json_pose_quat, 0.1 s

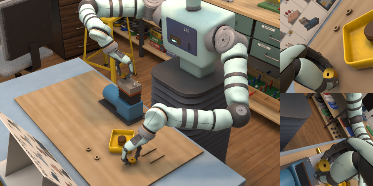R 400 -30 1002, 0 -2 -100, -46 89 -1, 22, tips 12 23 104, 18 57 105, 3 57 105. L 572 241 826, 1 0 -100, -98 19 -1, 20, tips 13 -22 104, 17 -55 105, 3 -56 105. Base. Camera 1162 1010 1767, -53 -65 -55, -78 63 1
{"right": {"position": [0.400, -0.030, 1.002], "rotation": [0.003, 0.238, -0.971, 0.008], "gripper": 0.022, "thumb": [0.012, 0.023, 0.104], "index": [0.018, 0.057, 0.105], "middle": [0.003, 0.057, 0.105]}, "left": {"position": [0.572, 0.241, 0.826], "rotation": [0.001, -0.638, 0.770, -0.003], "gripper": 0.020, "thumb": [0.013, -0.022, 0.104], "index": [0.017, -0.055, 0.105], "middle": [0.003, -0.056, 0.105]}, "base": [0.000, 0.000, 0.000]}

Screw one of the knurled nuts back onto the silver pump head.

{"right": {"position": [0.401, -0.031, 1.003], "rotation": [0.001, -0.008, -1.000, 0.006], "gripper": 0.007, "thumb": [0.013, 0.033, 0.101], "index": [0.017, 0.048, 0.103], "middle": [0.003, 0.053, 0.104]}, "left": {"gripper": 0.006, "thumb": [0.014, -0.037, 0.100], "index": [0.017, -0.047, 0.103], "middle": [0.004, -0.050, 0.103]}}
